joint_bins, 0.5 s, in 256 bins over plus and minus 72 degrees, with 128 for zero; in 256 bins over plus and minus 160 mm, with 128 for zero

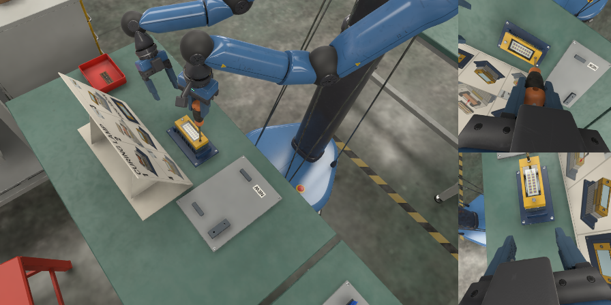R joints 26 21 67 32 -103 -113, 512 -296 952, 0 57 -82, 100 0 0, 68. L joints -36 33 76 0 -109 -128, 523 -100 1073, 1 0 -100, -28 96 -1, 31. Torso joints 845. Base. Camera 844 347 1824, -35 -34 -88, -76 65 5

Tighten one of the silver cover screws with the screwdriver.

128 128 128 128 128 128 184 128 128 129 129 127 133 1 128 128 128 128
